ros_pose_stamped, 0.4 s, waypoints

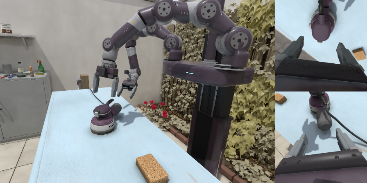R 356 -265 110, 60 57 -57, 69 -73 0, 80. L 527 -97 195, 20 8 -98, -66 74 -7, 94. Camera 681 585 400, -42 -86 -28, -90 43 3
right_pose: {position: {x: 0.3556, y: -0.2646, z: 0.1097}, orientation: {x: -0.823, y: -0.327, z: -0.431, w: 0.173}}
right_gripper: {position: 0.0800}
left_pose: {position: {x: 0.5272, y: -0.0968, z: 0.1955}, orientation: {x: -0.358, y: 0.928, z: 0.002, w: 0.106}}
left_gripper: {position: 0.0937}

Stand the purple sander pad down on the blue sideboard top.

finished: true
